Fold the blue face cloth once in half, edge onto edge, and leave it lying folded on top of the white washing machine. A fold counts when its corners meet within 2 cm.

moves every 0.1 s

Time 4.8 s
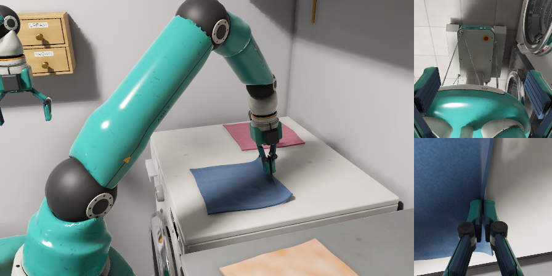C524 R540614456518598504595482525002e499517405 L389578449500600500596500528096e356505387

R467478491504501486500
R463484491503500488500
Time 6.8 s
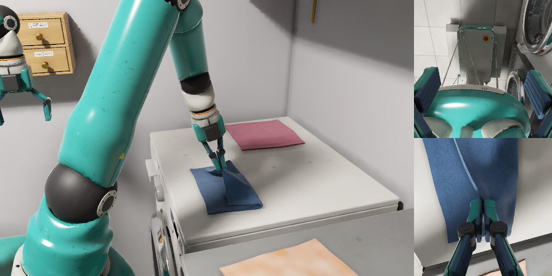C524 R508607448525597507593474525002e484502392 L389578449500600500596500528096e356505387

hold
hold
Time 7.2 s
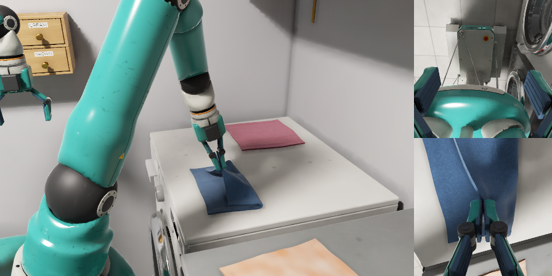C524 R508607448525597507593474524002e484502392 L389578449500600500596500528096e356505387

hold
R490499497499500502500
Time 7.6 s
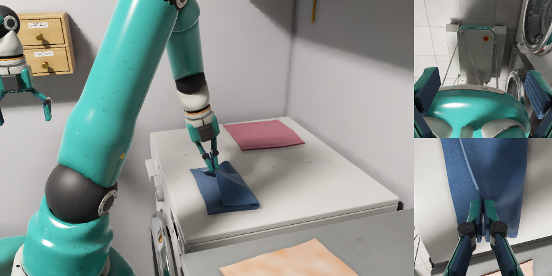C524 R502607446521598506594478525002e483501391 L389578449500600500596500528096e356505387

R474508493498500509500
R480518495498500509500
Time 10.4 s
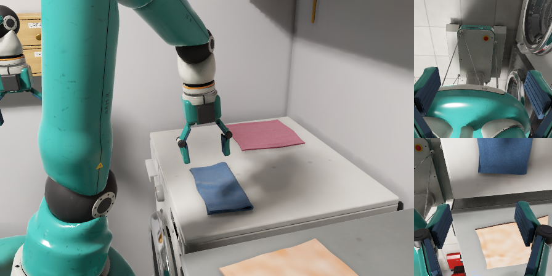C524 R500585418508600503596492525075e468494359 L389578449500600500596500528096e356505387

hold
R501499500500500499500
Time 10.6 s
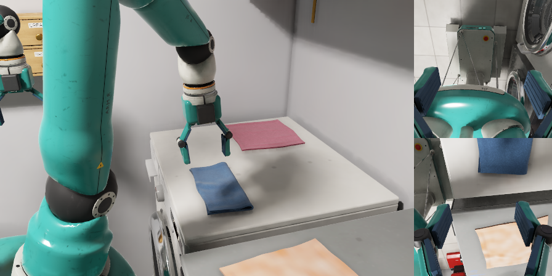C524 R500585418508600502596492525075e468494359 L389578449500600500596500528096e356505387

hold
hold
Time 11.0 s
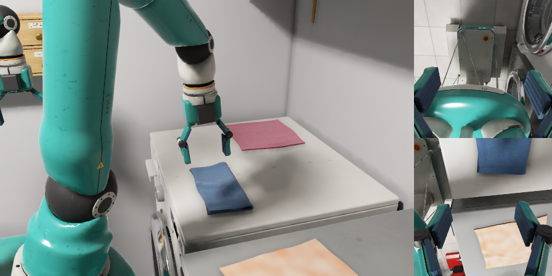C524 R500585418509600502596491525075e468494359 L389578449500600500596500528096e356505387

hold
R500499499
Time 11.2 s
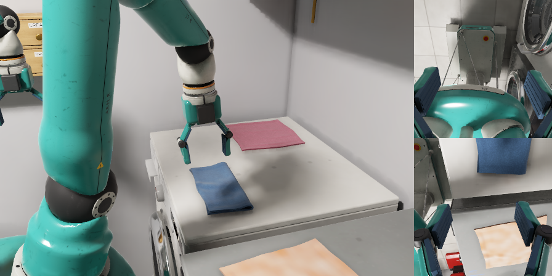C524 R500585418509600502596491525075e468494359 L389578449500600500596500528096e356505387

hold
hold
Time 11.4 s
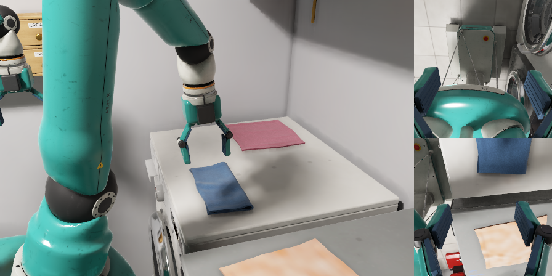C524 R500585418509600502596491525075e468494359 L389578449500600500596500528096e356505387

hold
hold
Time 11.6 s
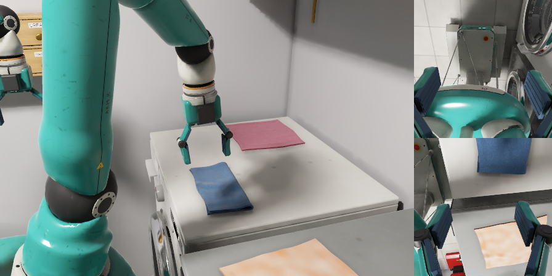C524 R500585418509600502596491525075e468494359 L389578449500600500596500528096e356505387

hold
hold
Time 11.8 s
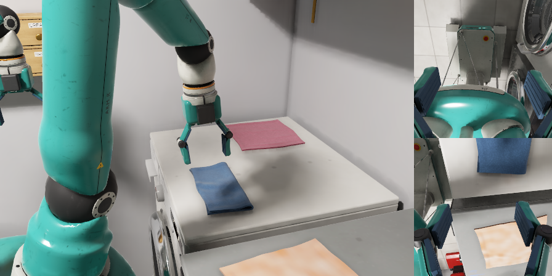C524 R500585418509600502596491525075e468494359 L389578449500600500596500528096e356505387

hold
hold
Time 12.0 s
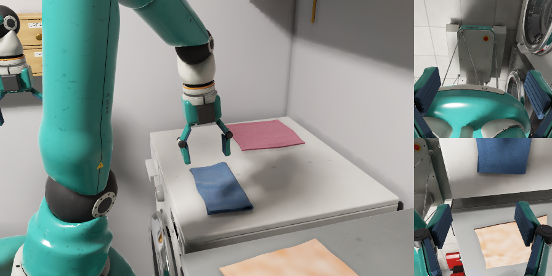C524 R500585418509600502596491525075e468494359 L389578449500600500596500528096e356505387

done
